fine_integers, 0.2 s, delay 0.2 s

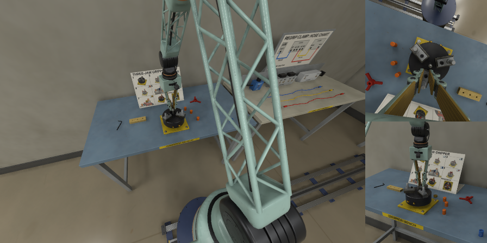R 742 86 146, 0 0 -100, -21 98 0, 19. Camera 56 190 745, 65 -17 -74, -26 -97 0
74220,8616,14573,-3359,31199,-1,1887

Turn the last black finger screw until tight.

74453,8083,14564,-12674,28701,39,1889
